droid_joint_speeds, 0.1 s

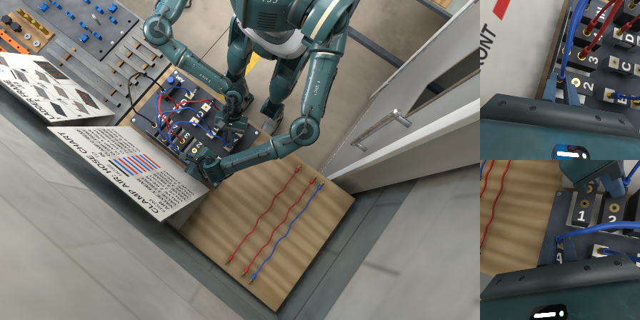R joints 78 -5 -109 89 38 -66 89, 448 152 88, 57 25 -78, 41 -91 0, 13. L joints 71 27 -88 61 115 -55 -67, 577 73 79, 5 -62 -78, -100 -7 0, 14. Torso joints 489. Base. Camera 640 366 1208, -15 -12 -98, -62 79 0

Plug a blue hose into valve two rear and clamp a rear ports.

[0.00, 0.00, 0.00, 0.01, -0.01, -0.01, 0.01, 1.00, 0.03, 0.04, 0.00, 0.08, -0.02, -0.01, 0.06, 1.00, 0.000, 0.000, 0.000, 0.00]
